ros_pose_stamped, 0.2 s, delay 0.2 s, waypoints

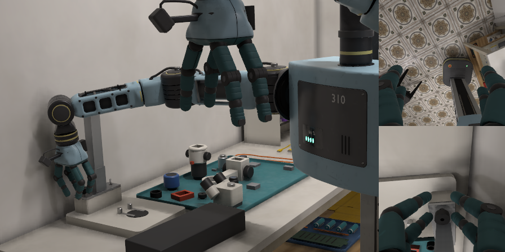R 444 -608 88, -13 -6 -99, 39 -92 1, 27, tips 18 -22 131, 19 20 131, -19 22 131, -19 -22 131. L 495 237 429, 0 0 -100, 0 -100 0, 112, tips 19 66 131, 19 -66 131, -19 -66 131, -19 66 131. Base. Camera 887 901 567, -45 -87 -20, -88 47 -5
right_pose: {position: {x: 0.4437, y: -0.6084, z: 0.0877}, orientation: {x: 0.978, y: 0.198, z: -0.068, w: 0.017}}
right_gripper: {position: 0.0266}
right_thumb: {thumb_x: 0.0185, thumb_y: -0.0224, thumb_z: 0.1308}
right_index: {index_x: 0.0186, index_y: 0.0204, index_z: 0.1308}
right_middle: {middle_x: -0.0186, middle_y: 0.0223, middle_z: 0.1311}
right_ring: {ring_x: -0.0186, ring_y: -0.0222, ring_z: 0.1311}
left_pose: {position: {x: 0.4950, y: 0.2371, z: 0.4295}, orientation: {x: -1.000, y: 0.000, z: 0.002, w: 0.000}}
left_gripper: {position: 0.1117}
left_thumb: {thumb_x: 0.0186, thumb_y: 0.0661, thumb_z: 0.1310}
left_index: {index_x: 0.0186, index_y: -0.0661, index_z: 0.1310}
left_middle: {middle_x: -0.0186, middle_y: -0.0661, middle_z: 0.1310}
left_ring: {ring_x: -0.0186, ring_y: 0.0661, ring_z: 0.1310}
base: {forward: 0.0000, left: 0.0000, turn_left: 0.000}

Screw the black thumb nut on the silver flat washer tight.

right_pose: {position: {x: 0.4363, y: -0.5991, z: 0.0876}, orientation: {x: 0.877, y: 0.475, z: -0.060, w: 0.035}}
right_gripper: {position: 0.0322}
right_thumb: {thumb_x: 0.0185, thumb_y: -0.0242, thumb_z: 0.1310}
right_index: {index_x: 0.0186, index_y: 0.0244, index_z: 0.1316}
right_middle: {middle_x: -0.0186, middle_y: 0.0243, middle_z: 0.1311}
right_ring: {ring_x: -0.0186, ring_y: -0.0246, ring_z: 0.1316}
left_pose: {position: {x: 0.4942, y: 0.2371, z: 0.4303}, orientation: {x: -1.000, y: 0.000, z: 0.000, w: 0.000}}
base: {forward: 0.0001, left: 0.0000, turn_left: 0.000}
